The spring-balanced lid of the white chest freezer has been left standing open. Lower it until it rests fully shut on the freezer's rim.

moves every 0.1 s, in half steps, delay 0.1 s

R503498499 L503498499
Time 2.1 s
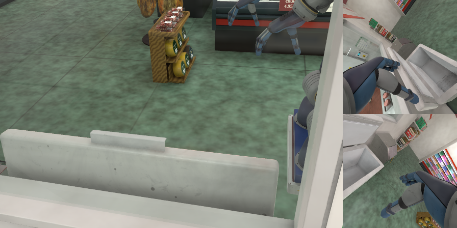C534 R562627589500600500403500526081t513490603i518589604m503590605r489590602e664604568 L568609484500600500597500474081t513510603i518411604m503411605r489410602e656608490

L490506492
L472520484
L452536473
L435548463
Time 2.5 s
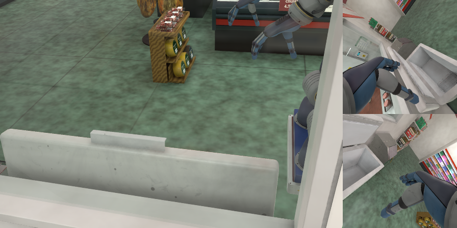C534 R562627589500600500403500526081t513490603i518589604m503590605r489590602e664604568 L563612482500600500597500474081t513510603i518411604m503411605r489410602e655608490

L424556457
L422560456
R502500501 L421560458
L423560459
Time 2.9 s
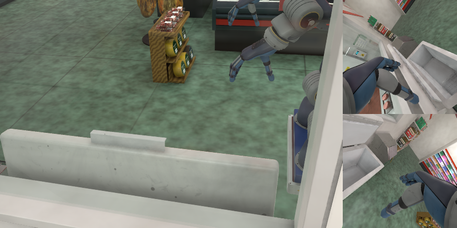C534 R562627589500600500403500526081t513490603i518589604m503590605r489590602e664604568 L545626471501600500597500474081t513510603i518411604m503411605r489410602e641603489

L423560461
L423560461
L422560463
L423562465
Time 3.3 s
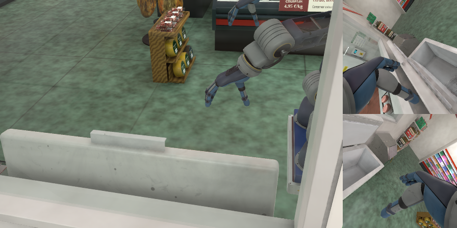C534 R562627589500600500403500526081t513490603i518589604m503590605r489590602e664604568 L530637464501600500597500474081t513510603i518411604m503411605r489410602e628601491

L423564465
L424564468
L424566468
L426568470
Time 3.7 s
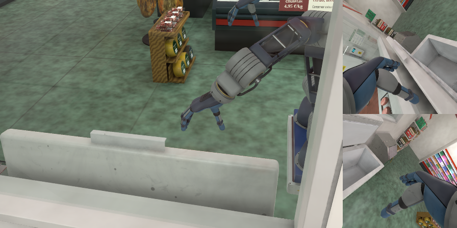C534 R562627589500600500403500526081t513490603i518589604m503590605r489590602e664604568 L512651457501600500597499474081t513510603i518411604m503411605r489410602e601602500

L425570472
L426570477
L428572482
L431576487
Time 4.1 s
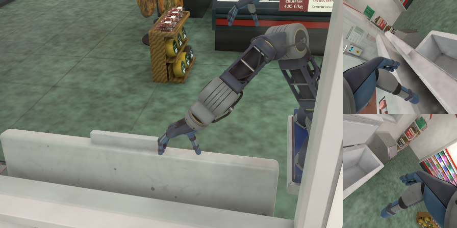C534 R562627589500600500403500526081t513490603i518589604m503590605r489590602e664604568 L496667451501600500597499474081t513510603i518411604m503411605r489410602e578610500

L438572496
L449564506
L470550515
L487536521
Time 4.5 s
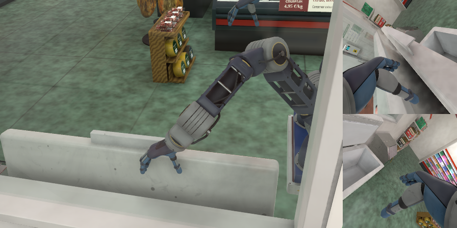C534 R562627589500600500403500526081t513490603i518589604m503590605r489590602e664604568 L483682451501600500597500474081t513510603i518411604m503411605r489410602e564619498

L498520518
hold
hold
hold
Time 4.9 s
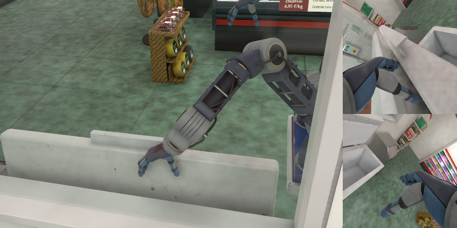C534 R562627589500600500403500526081t513490603i518589604m503590605r489590602e664604568 L482686454500600500597500474081t513510603i518411604m503411605r489410602e563620499

hold
hold
L506496500
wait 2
L503498503
L507498517
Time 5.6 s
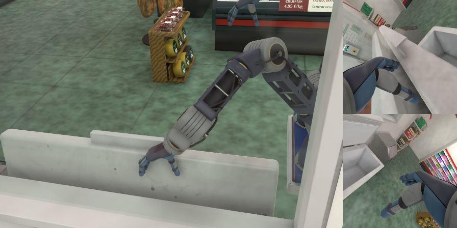C534 R562627589500600500403500526081t513490603i518589604m503590605r489590602e664604568 L482686454500600500597500474081t513510603i518411604m503411605r489410602e563620499

L511498536499502497500e510492527
L518500559498502495500
L523506582498504493500
R504498501 L528514605499508491500
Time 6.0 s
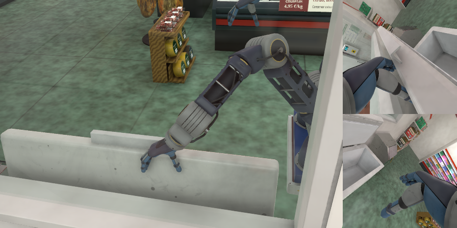C534 R562627589500600500403500526081t513490603i518589604m503590605r489590602e664604568 L484686460502600499597498475081t511510603i513410604m503410605r489410602e566618504

L529518612499508489500i506501501
L530524616499508489500t502501500i507501501e533486552
L531530614498508489500t501500500i508501501
L529538612498510489500i509501501
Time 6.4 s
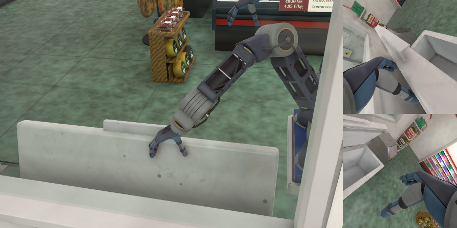C534 R562627589500600500403500526081t513490603i518589604m503590605r489590602e664604568 L489689481507600498596492473081t513510603i512411604m503410605r489410602e574613513

L528542609498510489500
L529548607498508487500i509501501
L529552605496508486500i507501501e506510551
L529558601496508488500i508501501e501516553
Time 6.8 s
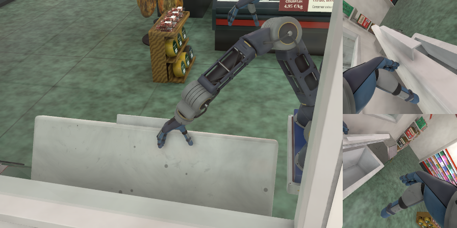C534 R562627589500600500403500526081t513490603i518589604m503590605r489590602e664604568 L495697502514599495594485469081t513510603i516411604m503410605r489410602e579612522

L528562598498508489500e497520552
L527566594498508489500
L526570591498510489500i507502501
L525576587498510489500
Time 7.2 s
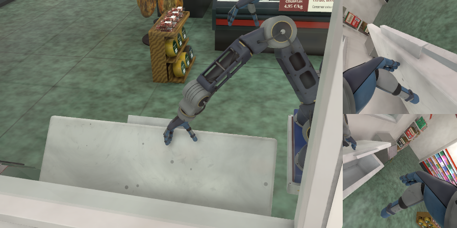C534 R562627589500600500403500526081t513490603i518589604m503590605r489590602e664604568 L499709522521598492592478467081t513510603i518411604m503410605r489410602e579615533

L525580582498508489500
L523584580496508488500
L523586575496508488500e476552557
L520590570498506489500i503501500e474558557
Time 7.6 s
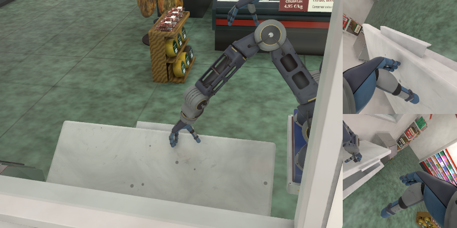C534 R562627589500600500403500526081t513490603i518589604m503590605r489590602e664604568 L503726538527596488588470464081t513510603i520411604m503410605r489410602e575623543

L518594563498506489500
L518598559495508490500
L517602555495508490500i502499500
L517604548498506489500
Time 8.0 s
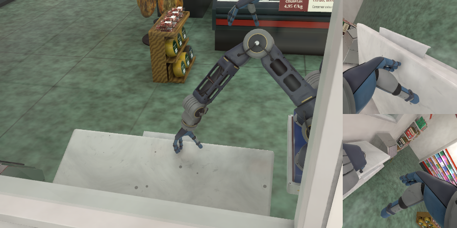C534 R562627589500600500403500526081t513490603i518589604m503590605r489590602e664604568 L507747553534593483584462461081t513510603i520413605m503410605r489410602e568639556

L513604542498506489500i501498499e469584540
L511598536497506490500i501498499
L509590529496504492500i500498499
L506576519496504492500i500497499
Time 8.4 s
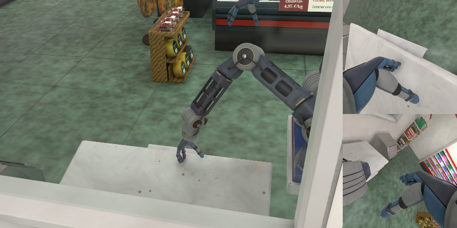C534 R562627589500600500403500526081t513490603i518589604m503590605r489590602e664604568 L509766561539590480580456459081t513510603i520413605m503410605r489410602e564651561

L506566515i498496499
L503554510498502495500i498497499
L502544507i498499500
L502534505499502497500
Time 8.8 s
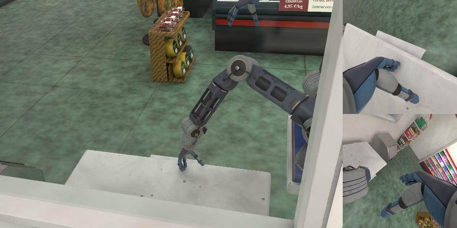C534 R562627589500600500403500526081t513490603i518589604m503590605r489590602e664604568 L509780564542588477577452459081t513510603i519411604m503411605r489410602e560664564

L501526503499502497500
L501518503
L502512501
hold
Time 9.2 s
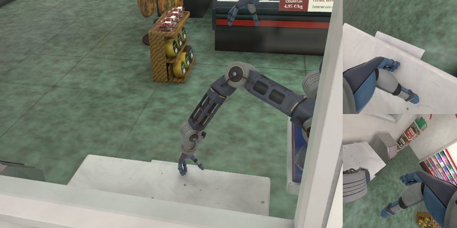C534 R562627589500600500403500526081t513490603i518589604m503590605r489590602e664604568 L509786565544587476576450458081t513510603i518411604m503411605r489410602e558670565

hold
L505504498m500496500
hold
Lm500495500
L507496498
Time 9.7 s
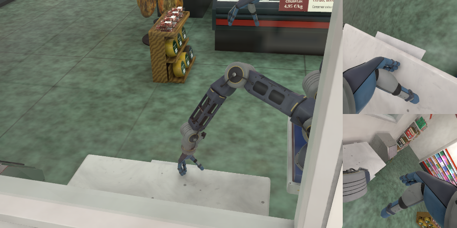C534 R562627589500600500403500526081t513490603i518589604m503590605r489590602e664604568 L509787565543587476577451458081t513510603i518411604m503413605r489410602e558670565

L508470496m500494500e514482507
L510438495m500494500
L516408491m500499500
L524398487m500502500
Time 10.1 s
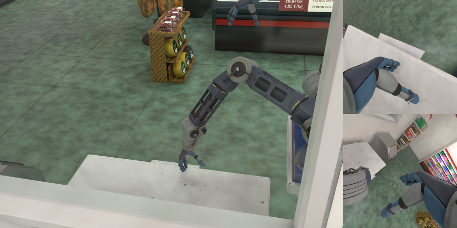C534 R562627589500600500403500526081t513490603i518589604m503590605r489590602e664604568 L511778565544587476576450458081t513510603i518411604m503407605r489410602e561665566

L527406484m500503500
L529424483e538438494
L527442484
L524458487
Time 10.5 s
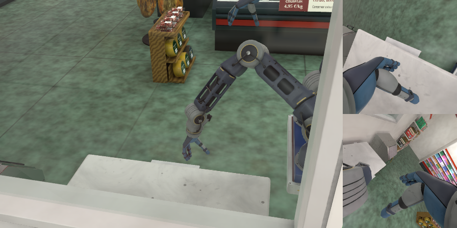C534 R562627589500600500403500526081t513490603i518589604m503590605r489590602e664604568 L516760561544587476576450458081t513510603i518411604m503410605r489410602e568648564

L515478493
hold
hold
L501498498
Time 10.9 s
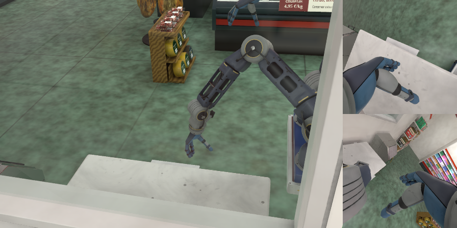C534 R562627589500600500403500526081t513490603i518589604m503590605r489590602e664604568 L518756560544587476576450458081t513510603i518411604m503410605r489410602e572643563

hold
hold
L501498498
hold
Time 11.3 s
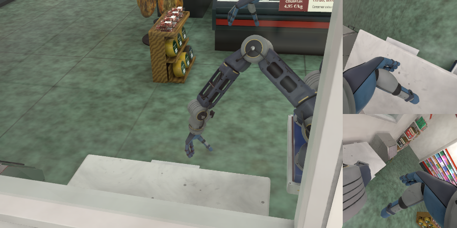C534 R562627589500600500403500526081t513490603i518589604m503590605r489590602e664604568 L518756560544587476576450458081t513510603i518411604m503410605r489410602e572644563

L501498498
hold
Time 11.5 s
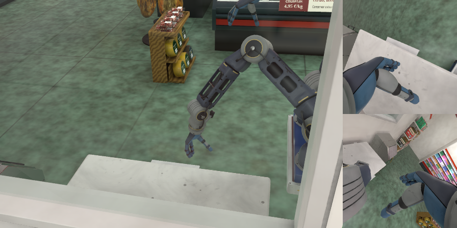C534 R562627589500600500403500526081t513490603i518589604m503590605r489590602e664604568 L518756560544587476576450458081t513510603i518411604m503410605r489410602e572644563

hold
hold
hold
hold
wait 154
done
